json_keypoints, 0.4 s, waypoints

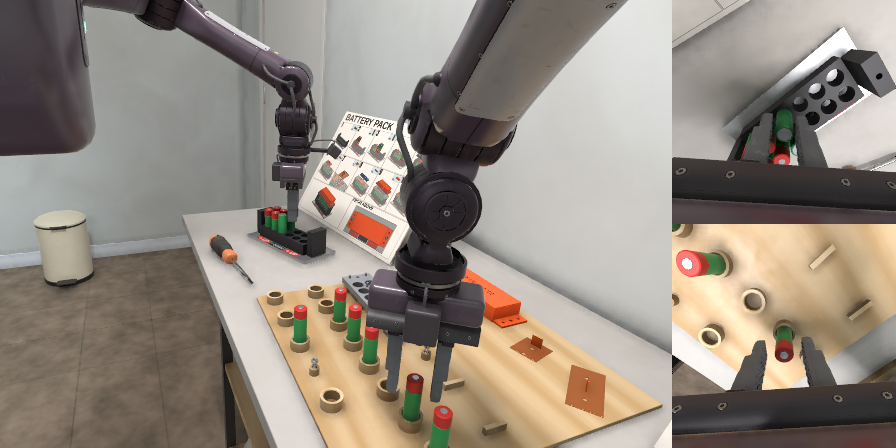R 407 -224 64, -1 0 -100, 71 -71 0, 36. L 523 339 69, 0 0 -100, -50 -87 0, 23. Base. Camera 118 -520 389, 49 81 -34, 86 -50 5
{"right": {"points": [408.0, -223.3, 183.9, 387.7, -203.9, 63.9, 427.1, -243.4, 63.8]}, "left": {"points": [523.4, 338.8, 188.8, 512.3, 320.0, 68.9, 533.7, 357.2, 68.7]}, "base": [0.0, 0.0, 0.000]}

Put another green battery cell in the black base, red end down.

{"right": {"points": [408.1, -223.3, 184.0, 400.4, -216.6, 64.0, 414.5, -230.7, 64.0]}, "left": {"points": [523.3, 338.7, 188.8, 512.3, 320.0, 68.9, 533.6, 357.1, 68.8]}, "base": [-0.1, 0.1, 0.000]}
